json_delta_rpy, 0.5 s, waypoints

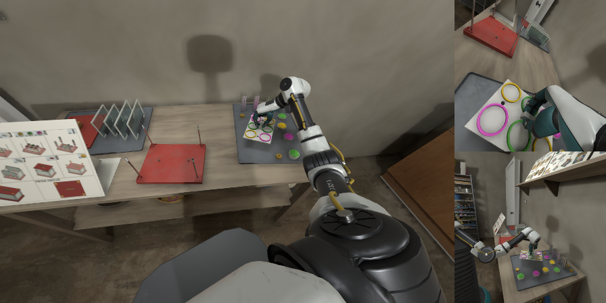R 524 -458 97, 0 0 -100, 70 71 0, 8, tips 15 36 124, 23 60 125, 7 59 126, -10 42 57, -21 41 52. Base. Camera 91 -41 588, 56 -30 -77, -45 -89 2

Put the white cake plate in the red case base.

{"arm": {"position": {"x": 26.9, "y": 31.3, "z": 60.0}, "rotation": {"roll": 0.1, "pitch": -0.2, "yaw": -20.9}, "grip": 0.00, "thumb": {"thumb_x": 1.0, "thumb_y": 6.0, "thumb_z": -2.0}, "index": {"index_x": 0.1, "index_y": -2.4, "index_z": -0.6}, "middle": {"middle_x": -0.5, "middle_y": -4.6, "middle_z": -2.3}, "ring": {"ring_x": -0.1, "ring_y": 0.6, "ring_z": -0.2}, "little": {"little_x": 0.4, "little_y": 0.0, "little_z": -0.1}}, "base": {"forward": -0.7, "left": -0.5, "turn_left": 0.0}}
